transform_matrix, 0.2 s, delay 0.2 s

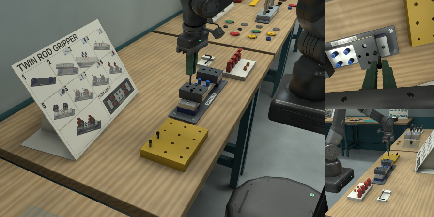R 412 284 160, 0 1 -100, 15 99 1, 8. Base. Camera 53 1173 616, 39 -75 -53, -88 -47 1
matrix: -0.989 0.151 -0.001 0.412 0.151 0.989 0.005 0.284 0.002 0.005 -1.000 0.160; gripper: 0.008
base: 0.000 0.000 0.000

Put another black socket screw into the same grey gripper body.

matrix: -0.893 -0.450 0.002 0.410 -0.450 0.893 0.000 0.233 -0.002 -0.001 -1.000 0.155; gripper: 0.000
